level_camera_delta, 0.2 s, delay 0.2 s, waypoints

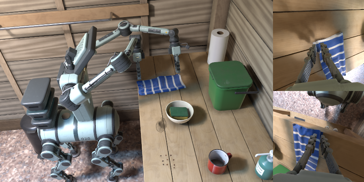R -56 1051 1296, 3 94 -34, -6 34 94, 15. L 200 1051 1339, 10 93 -36, 10 -37 -92, 15. Camera 1935, -5 67 74, 100 7 0

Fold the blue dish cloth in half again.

R511469498516517500500 L498469514515499499500
